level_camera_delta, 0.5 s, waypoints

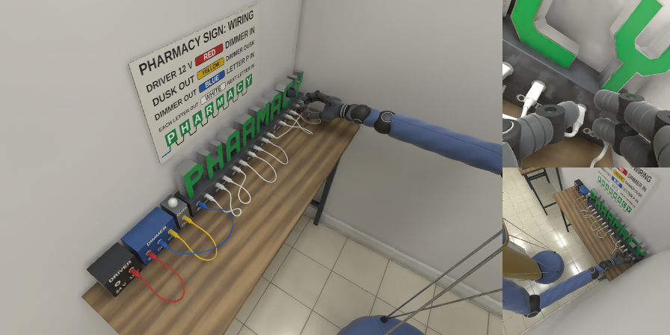R 250 716 1088, -73 25 64, 47 -51 73, 13, tips 0 -18 177, 15 17 178, -15 17 178. Base. Camera 1608, 1 72 69, 100 -1 0

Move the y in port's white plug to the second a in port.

R486519509500500500499t500501499i500500500m500500500
